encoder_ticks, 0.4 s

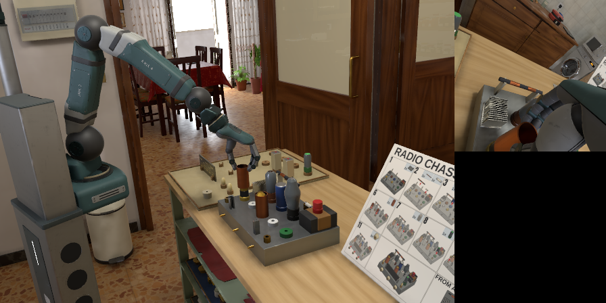R joints 55 9 122 12 0, 358 -396 978, 0 1 -100, 57 -82 0, 28, tips 15 23 124, 21 65 126, 4 67 125. Torso joints 582. Base. Camera -462 -1239 1422, 64 70 -32, 72 -69 -8
2671,2155,3437,2182,2052,28,15,23,124,21,65,126,4,67,125,582,0,0,2048

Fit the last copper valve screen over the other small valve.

2671,2165,3442,2166,2052,13,16,35,122,21,58,124,4,64,124,582,0,0,2048
